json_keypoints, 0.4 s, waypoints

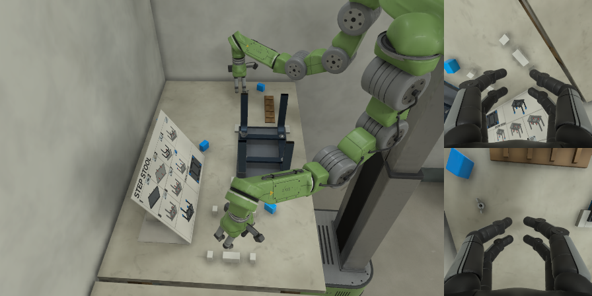R 489 -449 945, -4 0 -100, -10 99 1, 18, tips 18 -17 146, 18 17 147, -18 17 146, -18 -17 147. L 468 402 1003, 13 -11 -99, 67 74 0, 37, tips 18 26 146, 18 -27 146, -18 -26 146, -18 27 146. Base. Camera 425 891 1874, 9 -70 -71, -100 -9 -4
{"right": {"points": [494.2, -449.3, 1064.8, 490.8, -467.7, 944.8, 486.9, -430.2, 945.1], "thumb": [18.1, -16.7, 146.4], "index": [18.4, 17.0, 146.6], "middle": [-18.4, 16.7, 146.4], "ring": [-18.4, -16.8, 146.6]}, "left": {"points": [452.6, 416.0, 1121.4, 487.0, 423.6, 1003.2, 448.8, 381.1, 1003.2], "thumb": [18.4, 26.5, 146.2], "index": [18.4, -26.6, 146.0], "middle": [-18.4, -26.3, 146.1], "ring": [-18.4, 26.7, 146.4]}, "base": [0.0, 0.0, 0.000]}

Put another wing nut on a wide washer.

{"right": {"points": [465.2, -548.3, 1028.5, 469.0, -566.6, 908.4, 462.0, -529.5, 908.5], "thumb": [18.1, -17.8, 146.4], "index": [18.4, 18.1, 146.5], "middle": [-18.4, 17.4, 146.8], "ring": [-18.4, -17.9, 146.7]}, "left": {"points": [452.6, 415.4, 1121.6, 487.0, 423.0, 1003.4, 449.0, 380.7, 1003.3], "thumb": [18.4, 25.7, 146.2], "index": [18.4, -26.7, 145.9], "middle": [-18.4, -26.4, 146.0], "ring": [-18.4, 26.8, 146.3]}, "base": [-0.1, 0.0, 0.000]}
